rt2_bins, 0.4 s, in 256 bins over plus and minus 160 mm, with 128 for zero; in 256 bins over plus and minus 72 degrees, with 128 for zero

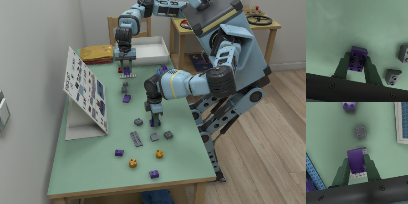R 540 22 109, 0 0 -100, 100 -1 0, 31. L 429 373 18, 0 -1 -100, -13 99 -1, 31. Base. Camera 559 1457 893, -9 -81 -57, -99 12 -1

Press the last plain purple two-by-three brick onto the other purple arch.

0 128 128 128 128 128 128 254 119 103 166 128 128 149 255 128 128 128
